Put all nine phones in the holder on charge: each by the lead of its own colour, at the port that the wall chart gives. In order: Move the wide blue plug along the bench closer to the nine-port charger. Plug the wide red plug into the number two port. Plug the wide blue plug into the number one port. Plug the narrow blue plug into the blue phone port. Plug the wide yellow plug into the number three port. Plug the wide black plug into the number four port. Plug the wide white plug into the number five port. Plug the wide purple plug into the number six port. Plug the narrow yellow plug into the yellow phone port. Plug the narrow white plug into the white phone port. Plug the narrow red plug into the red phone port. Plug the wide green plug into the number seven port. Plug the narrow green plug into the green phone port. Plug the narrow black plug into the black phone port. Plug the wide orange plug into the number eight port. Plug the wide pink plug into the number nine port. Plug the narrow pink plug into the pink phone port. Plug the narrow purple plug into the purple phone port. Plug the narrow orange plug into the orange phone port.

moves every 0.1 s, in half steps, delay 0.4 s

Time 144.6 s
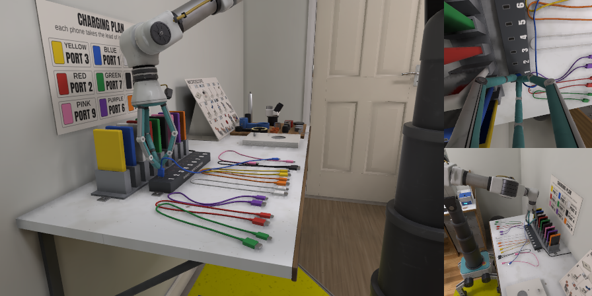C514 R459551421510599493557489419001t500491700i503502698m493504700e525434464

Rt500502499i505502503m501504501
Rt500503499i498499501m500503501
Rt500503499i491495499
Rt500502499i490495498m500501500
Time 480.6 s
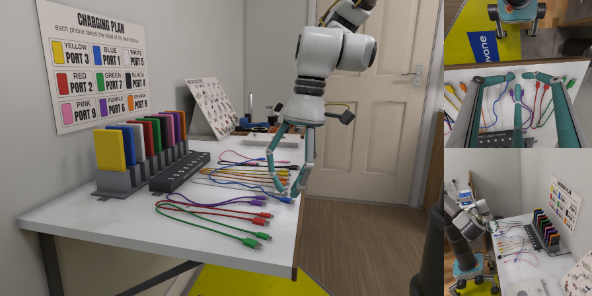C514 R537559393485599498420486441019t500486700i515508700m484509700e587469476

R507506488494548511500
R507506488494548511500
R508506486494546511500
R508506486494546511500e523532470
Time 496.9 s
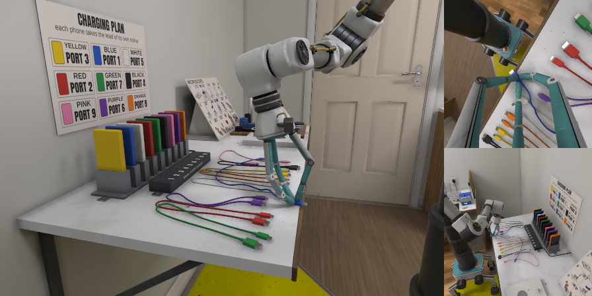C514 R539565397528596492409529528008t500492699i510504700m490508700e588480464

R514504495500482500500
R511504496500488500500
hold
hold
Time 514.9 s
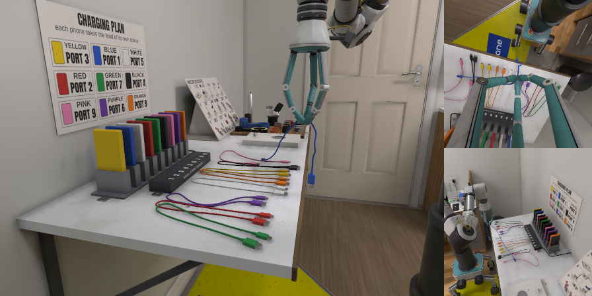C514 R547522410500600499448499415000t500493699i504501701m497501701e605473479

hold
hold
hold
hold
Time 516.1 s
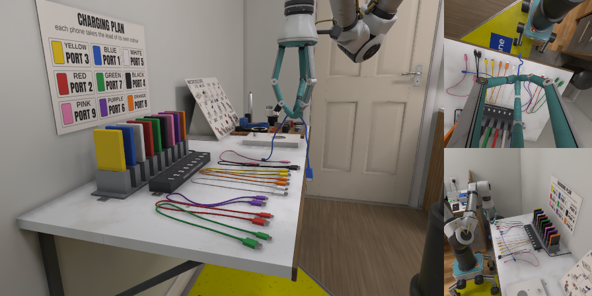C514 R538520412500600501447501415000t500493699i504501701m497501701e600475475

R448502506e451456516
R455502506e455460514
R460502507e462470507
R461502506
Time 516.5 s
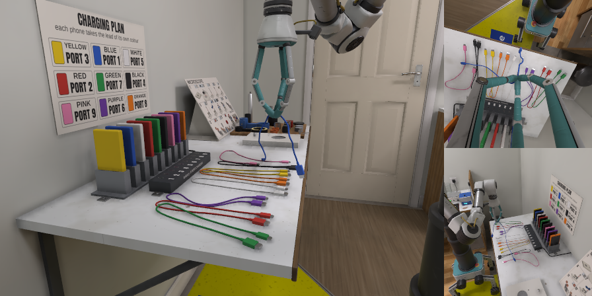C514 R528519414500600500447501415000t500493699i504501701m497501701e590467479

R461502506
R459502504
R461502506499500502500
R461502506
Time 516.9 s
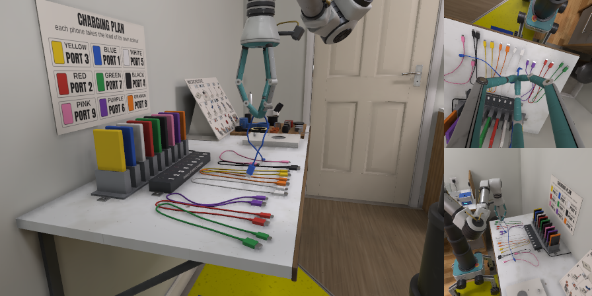C514 R520520415500600500447500415000t500493699i504501701m497501701e583462480

R461504506
R462504504
R461504506
R461502506
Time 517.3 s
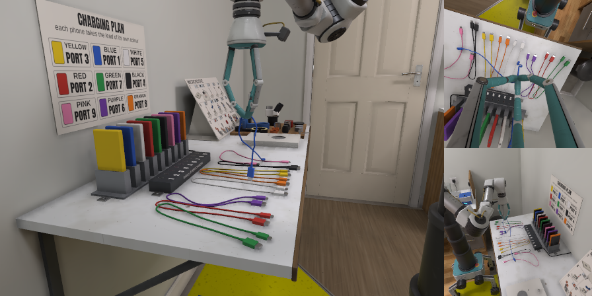C514 R512520415500600500447500415000t500493699i504501701m497501701e579461478

R461502506
R464502505
R475502504
hold
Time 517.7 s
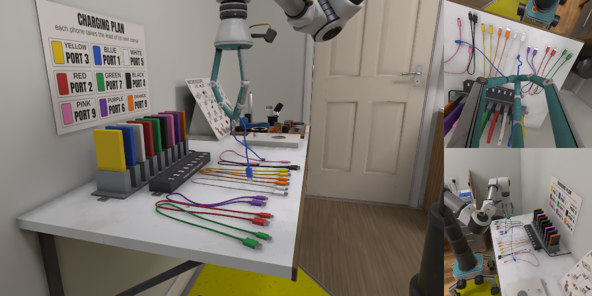C514 R505520416500600500447500415000t500493699i504501701m497501701e575461476

hold
hold
hold
hold
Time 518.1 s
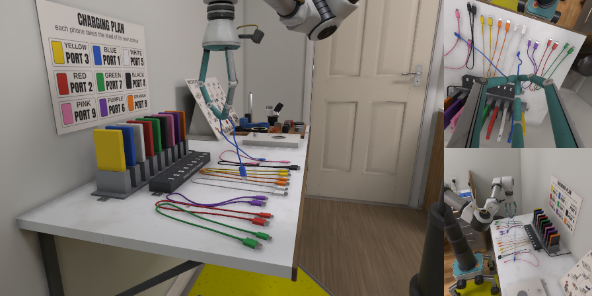C514 R499520417500600500447500415000t500493699i504501701m497501701e572460474

hold
hold
hold
hold
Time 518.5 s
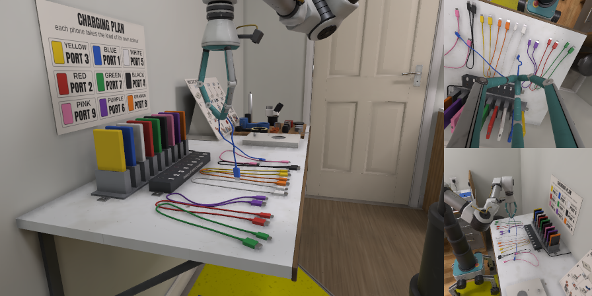C514 R499520417500600500447500415000t500493699i504501701m497501701e572460474

hold
hold
hold
hold
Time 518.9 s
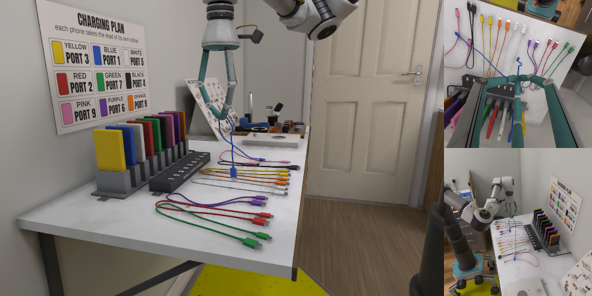C514 R500520417500600500447500415000t500493699i504501701m497501701e572460474

hold
hold
hold
hold
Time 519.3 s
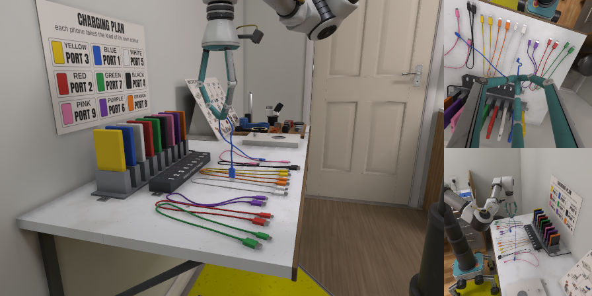C514 R500520417500600500447500415000t500493699i504501701m497501701e572460474

R509506494
R517512488
R524516481
R524516481
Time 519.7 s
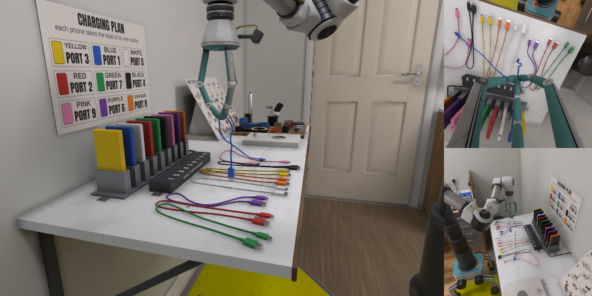C514 R500520417500600500447500415000t500493699i504501701m497501701e572460474

R524518481
R522520481
R515522486
R508522493
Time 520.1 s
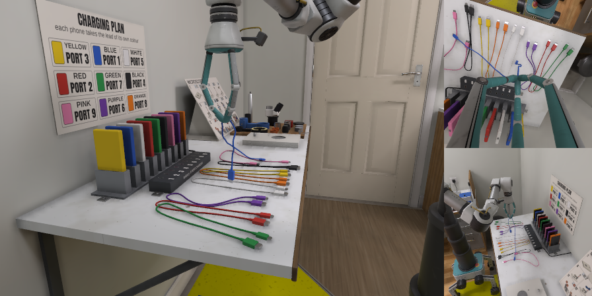C514 R503523413499600500447500415000t500493699i504501701m497501701e573462474

R498522499
R492522504
R484524508
R477528510
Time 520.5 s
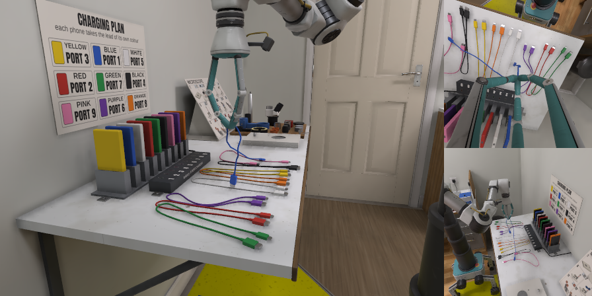C514 R505526411500600500447500415000t500493699i504501701m497501701e574464473

R473530512
R470530513
R471530516
R471530516
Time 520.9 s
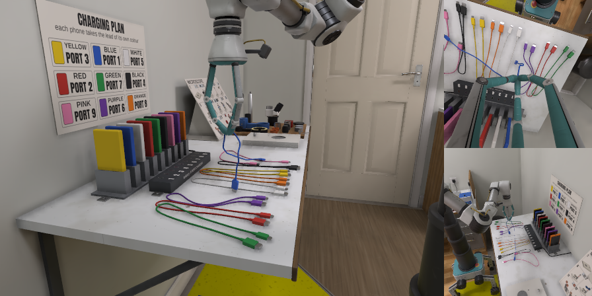C514 R502530412500600500447500415000t500493699i504502701m497501701e574465472

R472530514500502500500
R472530514500504500500
R474532515499506502500
R475534516499510502500
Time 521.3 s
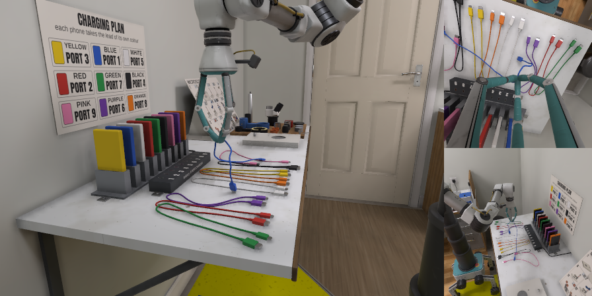C514 R496535415500600500447500415000t500493699i504501701m497501701e572465470

R480536517499512502500
R480536517502516501500
R481536518502518501500
R483536520502522501500
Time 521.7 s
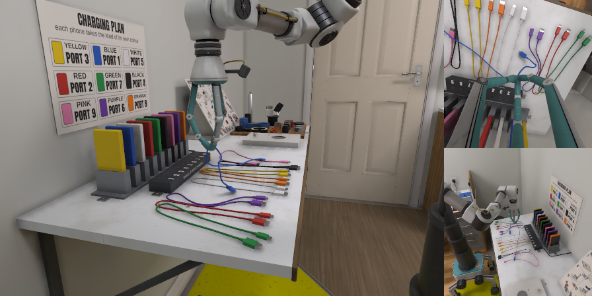C514 R491541417500600499444499417000t500493699i504501701m497501701e570466467

R486538519499524502500
R487538520499526502500
R487538520499528502500
R489538522502530501500
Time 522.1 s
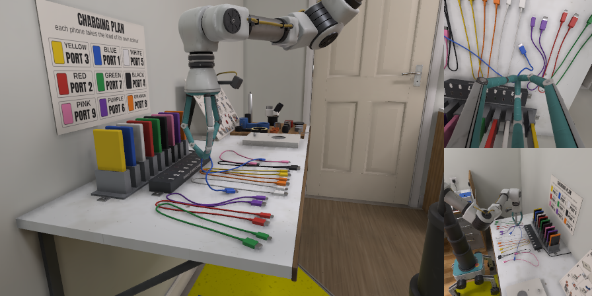C514 R488546420500600500436500423000t500493699i504502701m497501701e569467465

R492536521502532501500
R496534519500532500500
R498532519500532500500
R500530520500534500500
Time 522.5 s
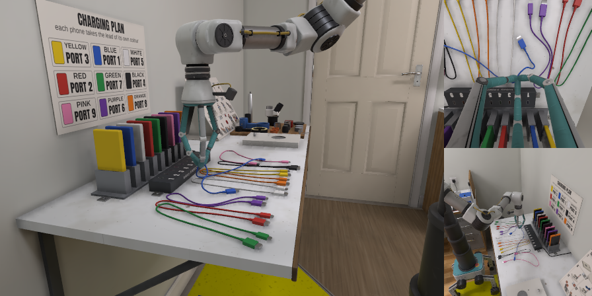C514 R485553423500600500424500435000t500493699i504501701m497501701e569470462

R500528520500536500500
R502528521500538500500
R504528521499538502500
R506528519500538503500
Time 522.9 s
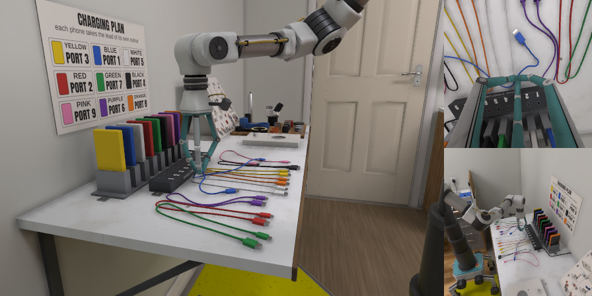C514 R484558426500600500413500451000t500493699i504501701m497501701e570472460

R505520514502526501500
hold
hold
hold
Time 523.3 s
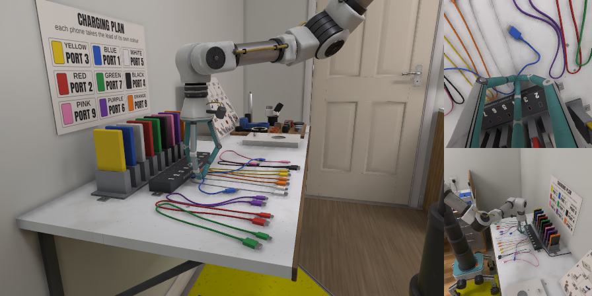C514 R484563430500600500404500472000t500493699i504501701m497501701e572474458

hold
hold
hold
R502500501
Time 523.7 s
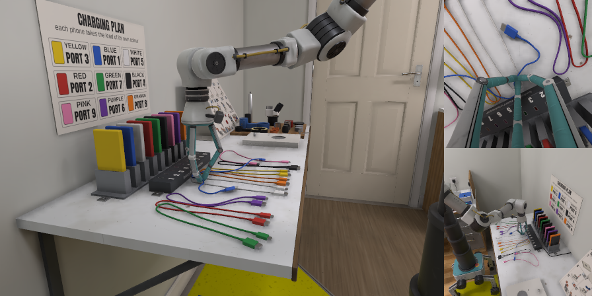C514 R484564430500600500403500477000t500493699i504501701m497501701e572475457

R502498501
hold
hold
hold
hold
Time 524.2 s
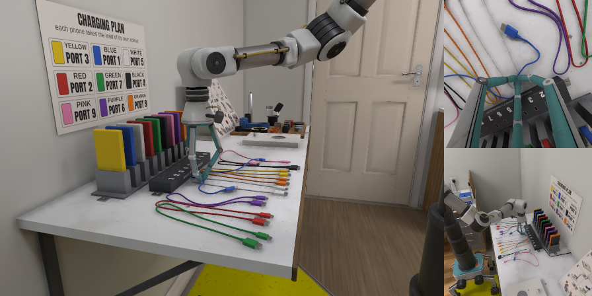C514 R484564430500600500403500477000t500493699i504501701m497501701e572475458

hold
R502508501
R502512501
R503512500
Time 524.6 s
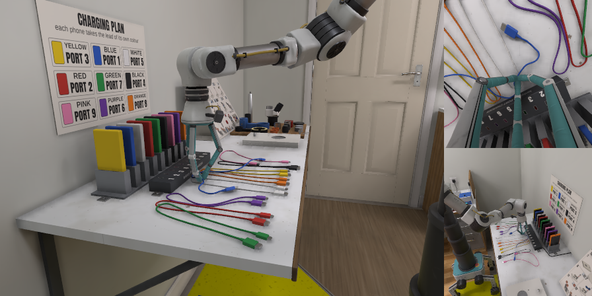C514 R484564430500600500403500477000t500493699i504501701m497501701e572475458

hold
hold
Rt500495499i503503499m496503499
hold
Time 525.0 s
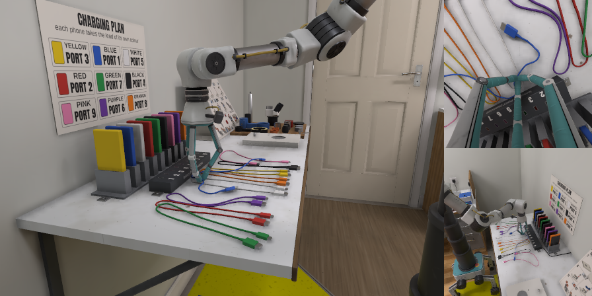C514 R484565430500600500403500477000t500493699i504501701m497501701e571475457

Rt500494500i504503499
Rt500492501i504503499m496503499
R503502502t500492501i505503500m496503499
Ri506504501m495503500
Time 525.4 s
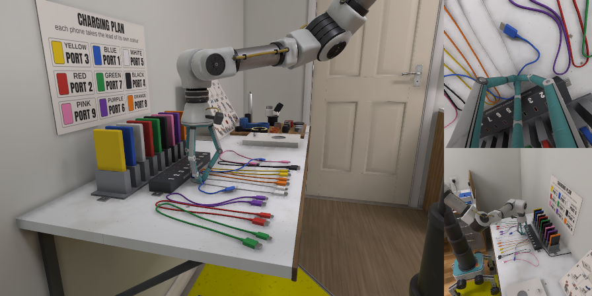C514 R484565430500600500403500477002t500489698i505503699m494502700e572475457

Ri507504501m494504500
hold
Rm497502500
hold
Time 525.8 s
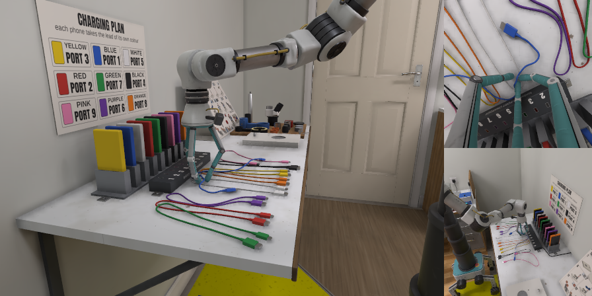C514 R484565430500600500403500477014t500481699i508505698m490506699e572475457

hold
hold
hold
R503482500e491490506
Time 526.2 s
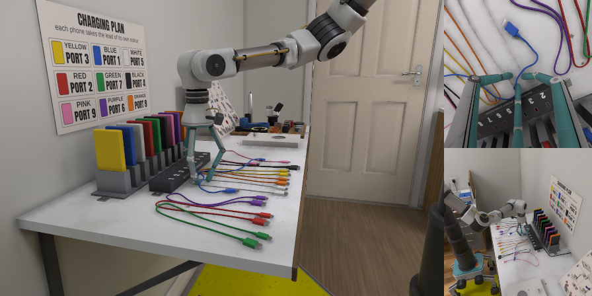C514 R484565430500600500403500477022t500480699i513508699m485509699e572475457

R504466498
R510454490503502490500
R521460478504502478500
R528470466506502465500
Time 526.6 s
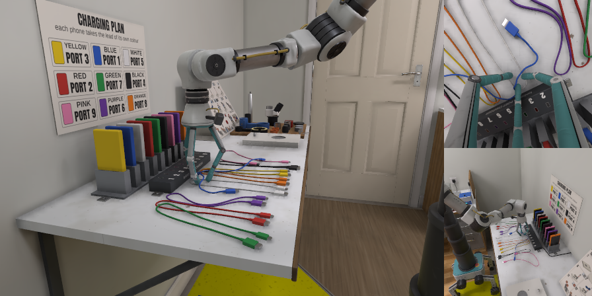C514 R484565430500600500403500477022t500480699i513508699m485509699e572475457

R534482461508502459500
R538490456509502454500
R540494457509502454500
R540494457510502453500
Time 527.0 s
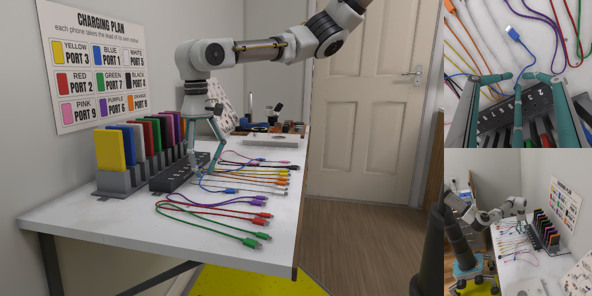C514 R487558428510599502403510478023t500480699i515509699m485509699e567473456

R538496459511502456500
R534500461511500456500
R532506464508500459500
R524510475506500465500
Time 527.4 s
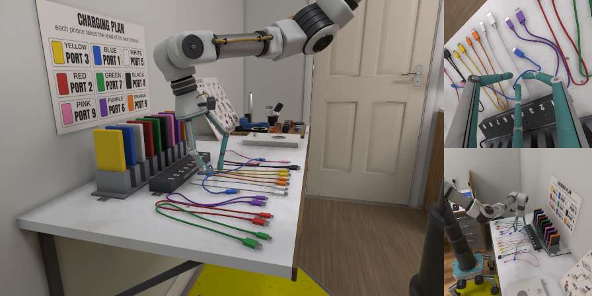C514 R494556421533594506408534480023t500480699i515509699m485509699e556470443

R514510488505502476500
R508504499
hold
hold
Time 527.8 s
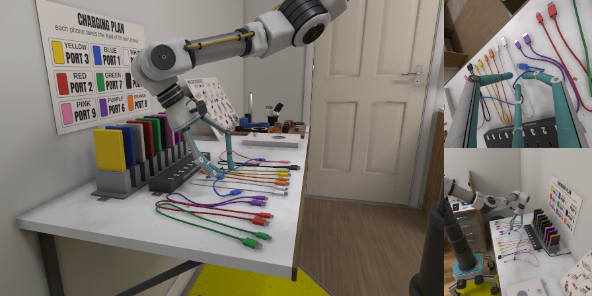C514 R501556414559580511422560483023t500480699i515509699m485509699e545464423

hold
hold
R512496504
hold
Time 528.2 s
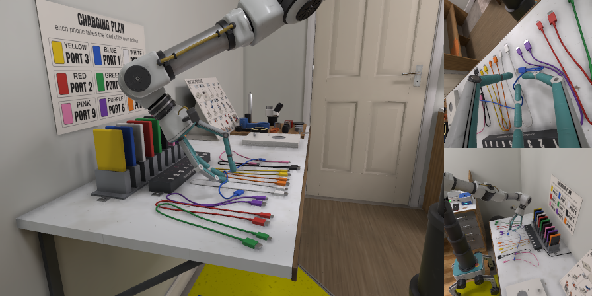C514 R501557413563577512424564485023t500480699i515509699m485509699e539458407

hold
Re503502510
R514496501 B501500500
R520496500e517524548 B503500500
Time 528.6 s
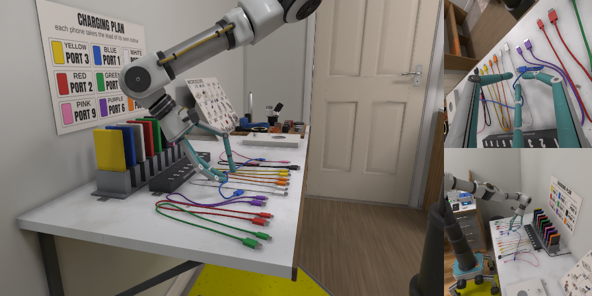C514 R501557414563577512424564485023t500480699i515509699m485509699e539457407

R527496498e525532561 B506500500
R531496498e529536564 B509500500
R534498495e528526543 B511500500
R536498489 B513500500
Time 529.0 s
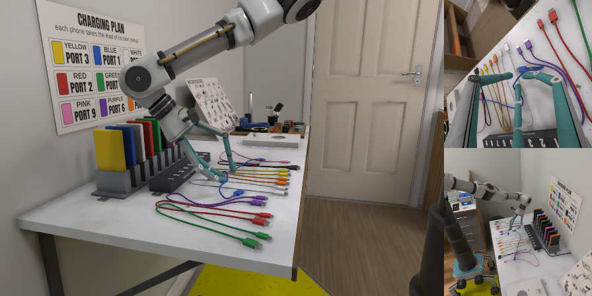C514 R501557414563577512425564485023t500480699i515509699m485509699e539459411

R538498489500500500500 B514500500
R541500488 B515500500
R540500490 B516500500
R540500490 B516500500
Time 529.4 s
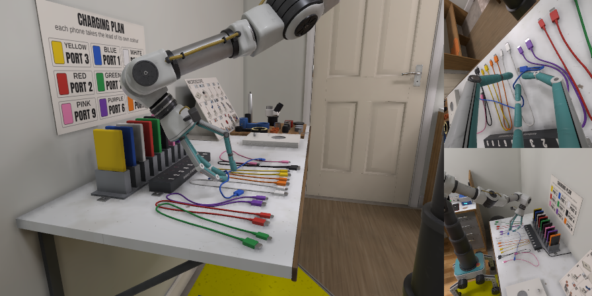C514 R502556414562577512424564485023t500480699i515509699m485509699e542466425

R537500490 B515500500
R536500492 B513500500
R533500492 B512500500
R526500495e504502511 B510500500
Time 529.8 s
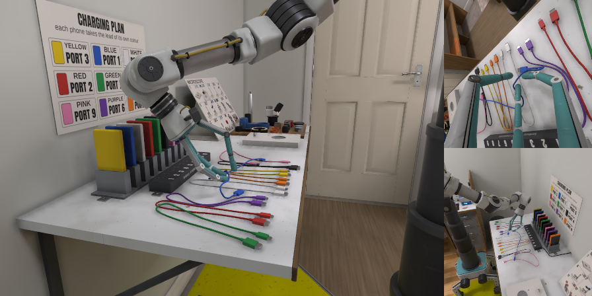C514 R502556414562577513424563485023t500480699i515509699m485509699e541471433

R521500496e500496507 B507500500
R514500498e495494504 B504500500
hold
hold
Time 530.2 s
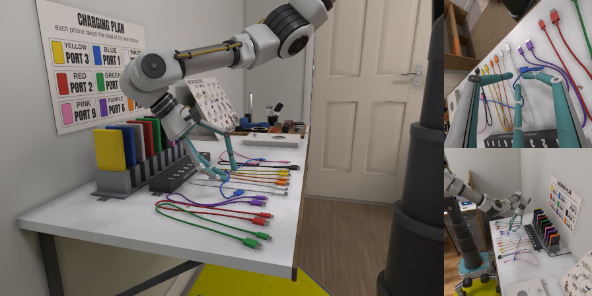C514 R502556414562577513424563485023t500480699i515509699m485509699e540474438

hold
hold
R504500501500500503500
R506490502496500515500e514498538
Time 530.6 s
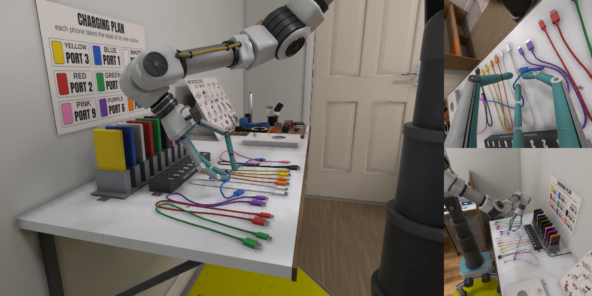C514 R502556414562577512424564485023t500480699i515509699m485509699e540474440

R512480501493498530500e535496581
R518476503490498540500e547492608
R523478500489498544500e553486607
R522484497489498544500e550480597
R521488496489498544500e549476589
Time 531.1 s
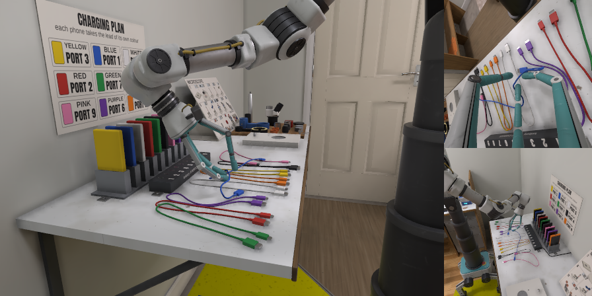C514 R502555414557582512420558484023t500480699i515509699m485509699e543474447

R522492494489498544500e555484576
R523496492488500543500e565494566
R523498492488498543500
R522498494489498542500
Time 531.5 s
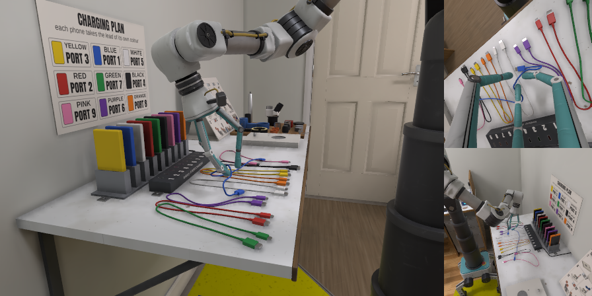C514 R504552413529595507407530479023t500480699i515509699m485509699e553472465

R516498495493498530500
hold
hold
hold
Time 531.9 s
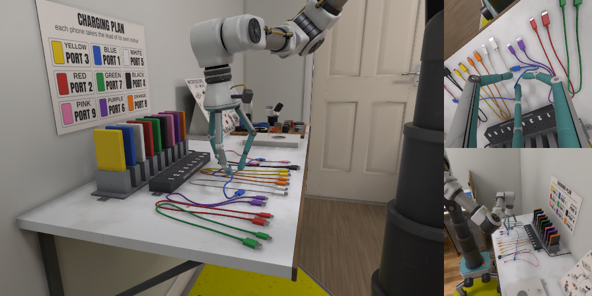C514 R505552411507600502403507478023t500480699i515509699m485509699e565471476

hold
R497512510
R494524518
R491532526
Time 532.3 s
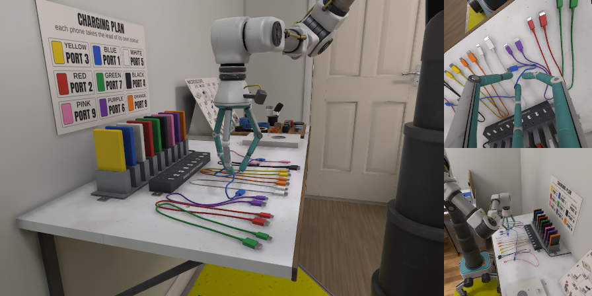C514 R506552411500600500403500477023t500480699i515509699m485509699e569471478

R491534526
R491534526
R489534524
R492524517
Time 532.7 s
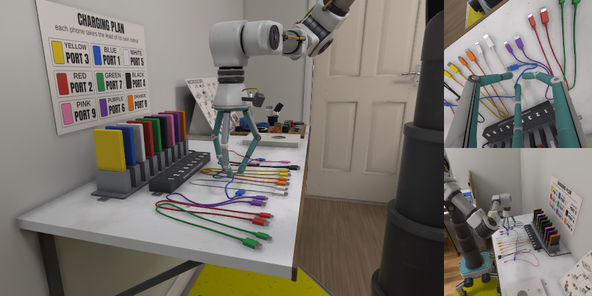C514 R505555414500600500403501477023t500480699i515509699m485509699e570471478

hold
R500504503
hold
hold
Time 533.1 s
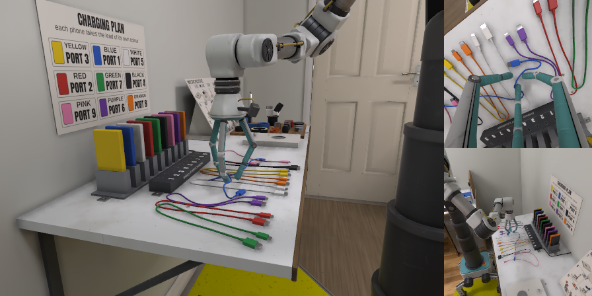C514 R503560417501600500403501477023t500480699i515509699m485509699e570472478

hold
Rm493504500
Rm492505501
Rm491505501
Rm491505501
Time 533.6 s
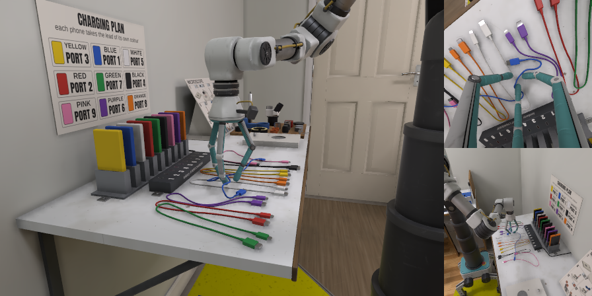C514 R503560417500600500403500477023t500480699i515509699m485509699e570472478

Rm492504500
Rm492504500
Rm492504500
Rm491505500
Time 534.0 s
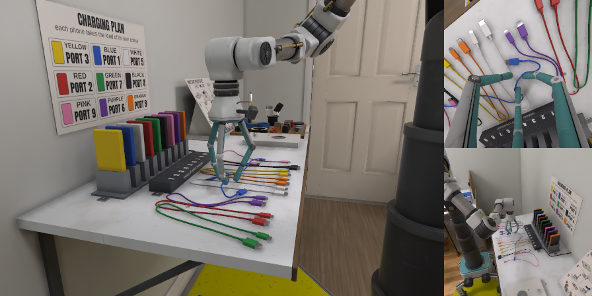C514 R503560417500600500403500477030t500480699i515509699m476514700e570472478

Rm491505500
Rm491505500
hold
Rm495502500
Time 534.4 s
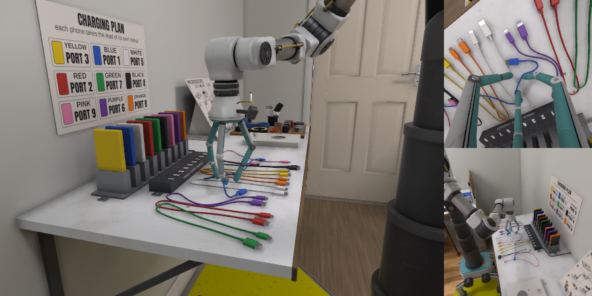C514 R503560417500600500403500477037t500480699i514509699m467520700e570472478

hold
hold
hold
hold
